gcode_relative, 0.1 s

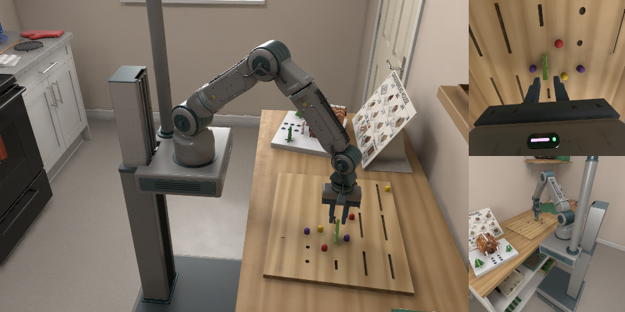R 551 -239 90, 0 1 -100, -100 6 0, 26. Base. Camera 359 -1272 984, -10 83 -55, 99 11 -1

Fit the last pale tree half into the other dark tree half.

G91 G1 X0.8 Y0.6 Z-6.7
